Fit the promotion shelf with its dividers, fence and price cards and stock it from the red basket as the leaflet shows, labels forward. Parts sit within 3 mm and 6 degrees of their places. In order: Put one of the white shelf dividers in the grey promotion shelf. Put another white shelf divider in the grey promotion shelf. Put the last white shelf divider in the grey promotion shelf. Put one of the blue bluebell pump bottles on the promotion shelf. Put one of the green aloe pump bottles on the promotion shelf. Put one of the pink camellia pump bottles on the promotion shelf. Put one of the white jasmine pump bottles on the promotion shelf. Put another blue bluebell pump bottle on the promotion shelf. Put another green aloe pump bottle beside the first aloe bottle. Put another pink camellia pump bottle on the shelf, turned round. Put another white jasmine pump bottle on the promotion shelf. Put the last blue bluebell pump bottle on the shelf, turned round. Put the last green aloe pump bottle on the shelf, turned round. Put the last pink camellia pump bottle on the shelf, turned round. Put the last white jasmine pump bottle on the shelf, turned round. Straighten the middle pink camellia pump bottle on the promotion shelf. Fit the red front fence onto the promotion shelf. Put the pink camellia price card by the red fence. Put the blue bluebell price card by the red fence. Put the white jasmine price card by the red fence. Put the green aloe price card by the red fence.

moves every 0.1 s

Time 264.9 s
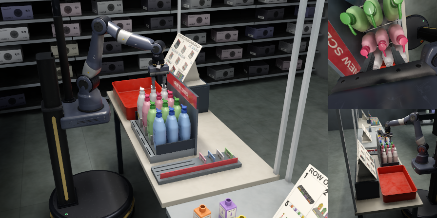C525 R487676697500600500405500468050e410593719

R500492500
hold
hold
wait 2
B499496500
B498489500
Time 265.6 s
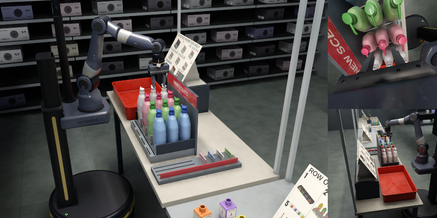C525 R488675697500600500405500468050e410593719

B496481500
B495473499
B493465499
B492459499
B491453499
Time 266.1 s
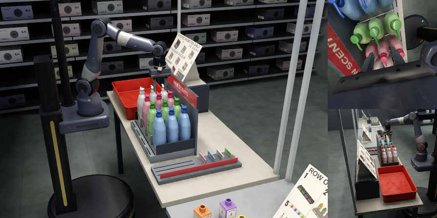C525 R490675680500600500405500468050e412593702

B490448499
B488442499
B488438499
B487435499
B487434499
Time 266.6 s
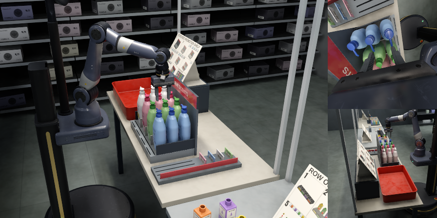C525 R494675647500600500405500469050e417593670

B487433499
B486432499
B486432498
B487433498
B488436499
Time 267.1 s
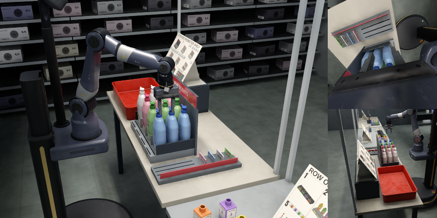C525 R498675608500600500405500469050e421593631

B488440499
R499499501 B488443499
B490449499
B491455499
B492461499
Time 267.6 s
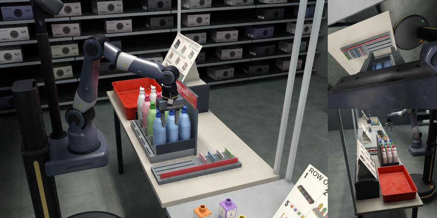C525 R502675580500600500405500470050e425593601

B494468499
B496475500
B497483500
B498491500
hold
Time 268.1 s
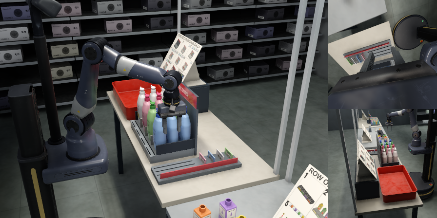C525 R503675565500600500405500470050e426593589

hold
hold
hold
hold
R499501500
R499505500e500506500
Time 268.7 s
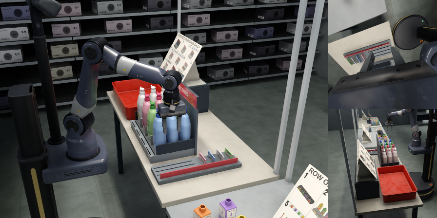C525 R503675565500600500405500470050e426593589

R500512500e500513500
R500518500e500519500
R500522500e501521500
R499527500e502522499
R499525500e501521500
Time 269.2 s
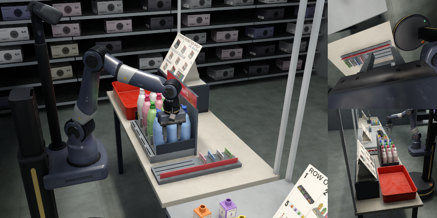C525 R503686565500600500405500470050e427603589

R499520500e500520500
R499518500e500520500
R500519500e500520500
R500519500e500520500
R499519500e500520500
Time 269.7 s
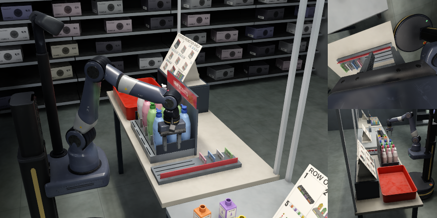C525 R503698565500600500405500470050e427614589

R499519500e499520500
R499520500e500521500
R500520500e500521500
R500521500e500521500
R500520500e500521500
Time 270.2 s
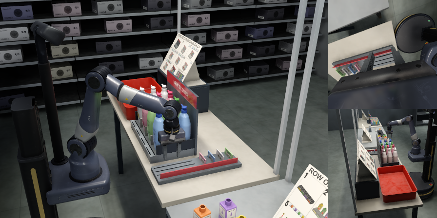C525 R503709565500600500405500470050e427625589

R499517500e499520500
R499512500e498519501
R500506500e499511500
hold
hold
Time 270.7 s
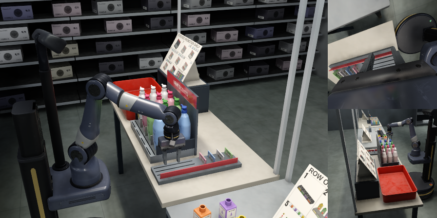C525 R503715565500600500405500470050e426633589

hold
hold
R499500500500499500472
R498502500498496499500
R496504501495493498500
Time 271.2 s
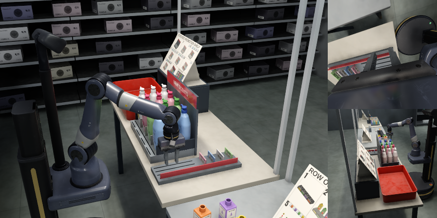C525 R503715565501600498406500466032e426632589

R493508502491487496500
R491510503488480494500
R490513504486475492500
R489515506484472489500
R489515507485471487500
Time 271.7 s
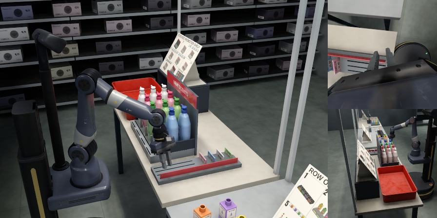C525 R498722568522595478429500430022e414629595

R489514508486470485500
R490514508488470483500
R491513509491472483500
R494508507495481488500
R497504503497489493500
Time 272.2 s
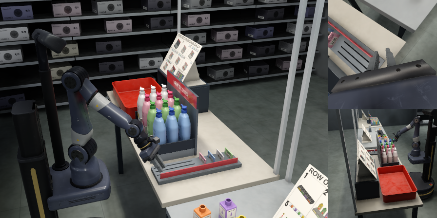C525 R494729572555581481468500405022e399627598

R499503502499493496500
R498503502499494496500
R498502502499494496500
R498503503499494496500
R498503502499494496500
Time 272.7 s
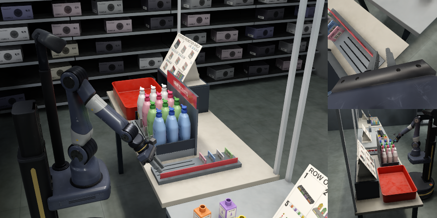C525 R493731573563576487480500402022e398627598

R497503502499494496500
R497503501499494496500
R496504502499494497500
R496504503499494497500
R497504503499493496500
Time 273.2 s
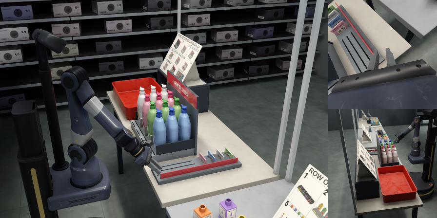C525 R491732575570571494491500400022e398627598

R498503503500493495500
R498503503500493495500
R498503503500492495500
R497503503500492495500
R497503503499493495500
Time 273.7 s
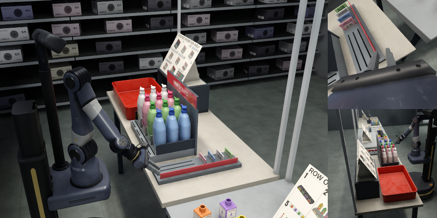C525 R490734576576565503504500400022e401627596

R497504504500491494500
R495506507501485491500
R493508509502482488500
R493506508502486490500
R496503505502491493500
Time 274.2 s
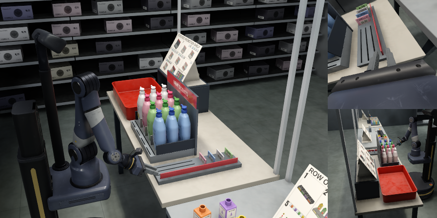C525 R487737580583550525529499404022e412629586

R498501503
hold
hold
hold
R507503503500499500496
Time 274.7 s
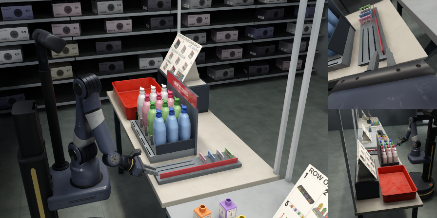C525 R487737581583549528532500405022e414630583

R514506506
R520509507501499500500
R523511508
R523512508
R521512508
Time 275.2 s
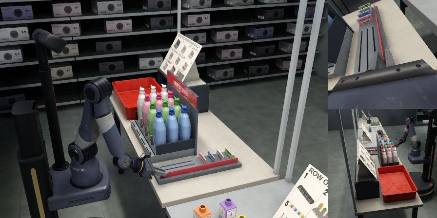C525 R497742585583548529533501406018e426634581

R518510506
R514508505
R507504502
R502501501
hold
R500500500500500500482
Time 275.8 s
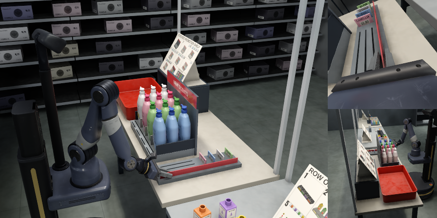C525 R503746587583548529533500406018e433637580

hold
hold
hold
hold
hold
R498493499500500499500
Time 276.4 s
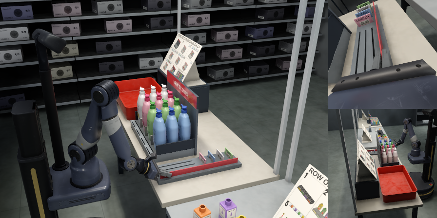C525 R503746587583548529533500406004e433637580

R498486499500500498500
R498479499501500497500
R498475499502499496500
R496471500502498494500
R494466499503497492500
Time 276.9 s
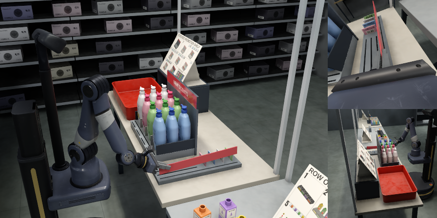C525 R501733586585541532535500406004e423632584

R492457498504495490500
R491449498505494488500
R489444498505493486500
R488442499506492486500
R487442503506489487500
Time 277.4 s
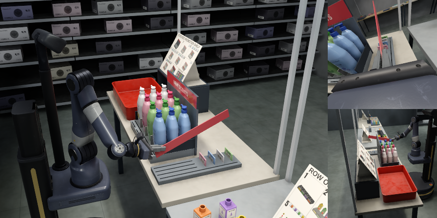C525 R495704586586518547548500412004e405628591

R484445508506486488500
R483453515505483490500
R482460522504480492500
R481471527502478494500
R481480531500477496500
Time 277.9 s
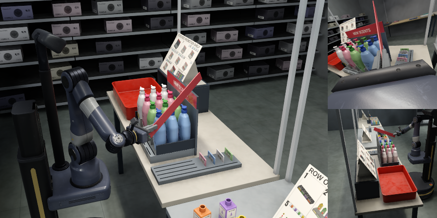C525 R484683597565504576576496435004e399627597

R482489533499478498500
R483495535497478499500
R483500535496478499500
R483504534496478498500
R484507532495478498500
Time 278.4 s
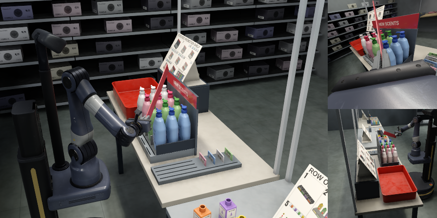C525 R475682613533509594594492468004e399627596

R485511530494478498500
R486516527494479497500
R488522524494480495500
R493532518492481494500
R497540512491483493500
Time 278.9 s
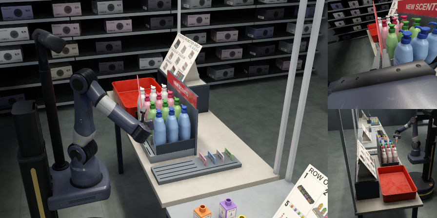C525 R468695627492524597597482513004e409628593

R501543507492487493500
R504543504493491493500
R506538505494494494500
R508534507495496496500
R508532510495498498500
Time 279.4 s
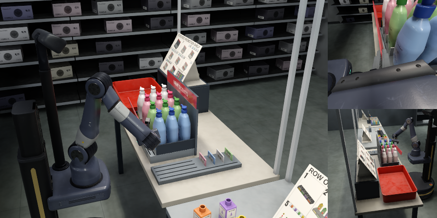C525 R471716631481537591592474529004e425632591

R509531512495500498500
R509530512495501498500
R509529511495501498500
R506522509496500499500
R504515507497500499500
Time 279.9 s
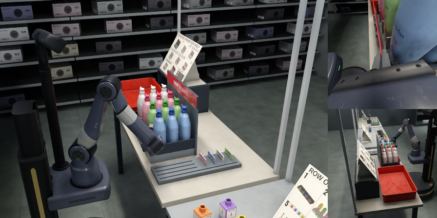C525 R475731637483546587591474532004e436636592

R502507503
hold
hold
hold
R500501500501500501500
R500503501
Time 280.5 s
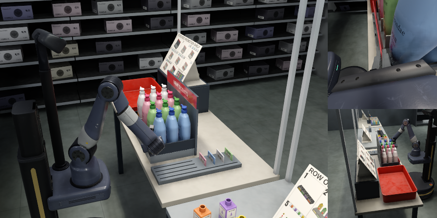C525 R476733638483546587591474531004e437637593

R500504501501500502500
R500505501
R501505500
R501505500
R500504500
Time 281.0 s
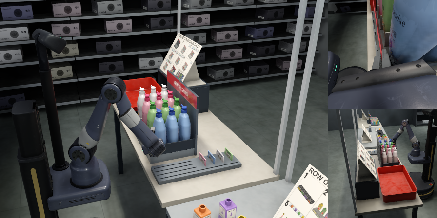C525 R476736638482546587592475531004e441639592

R499504500
R498503499
R498501497501500501500
R498501496500500502500
R499501496
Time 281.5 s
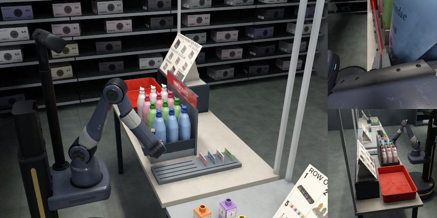C525 R476737637482546587592475532004e442639592

R499501498499500502500
R499502499498500502500
R498503500
R498502500
R498502500
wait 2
R497502500499500501515
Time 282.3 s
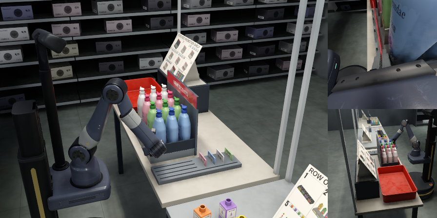C525 R476738637482547586592477532004e442639592

R497502500499500501506
hold
R499500499
R500497494
R501494488
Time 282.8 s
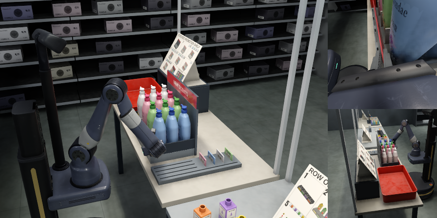C525 R476738637481548586592478532009e442639592

R502490483
R502487479500500500521
R498484478
R496481478
R496482482
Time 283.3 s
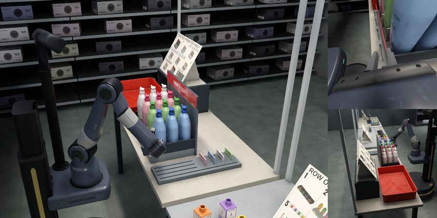C525 R476731626482548586592478532030e436637588

R496488488
R498494494
hold
hold
hold
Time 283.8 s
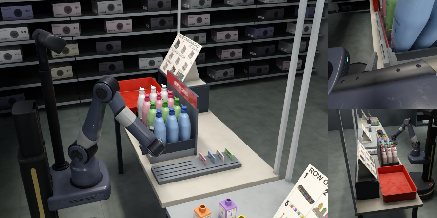C525 R475727623481548586592478532030e433636588

R502500498499504500540
R506501496497508499540
R511502494493515498540
R515503492490521499540
R519503489488526500540
